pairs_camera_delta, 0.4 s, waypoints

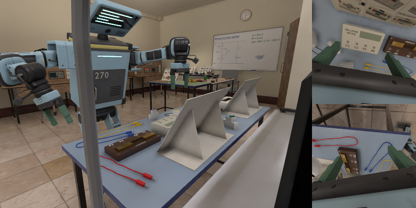R -381 71 668, 36 89 29, -82 15 55, 110. L 130 -99 905, 1 97 24, -69 18 -70, 110. Base. Camera 390, -1 -97 -24

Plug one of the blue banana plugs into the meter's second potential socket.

R: position x=+110 y=+13 z=+95 rotation rx=+18.4 ry=+20.2 rz=-5.4 | L: position x=+0 y=+1 z=+0 rotation rx=+0.1 ry=+0.0 rz=+0.0 | base forward=+0 left=+0 turn_left=+0.0
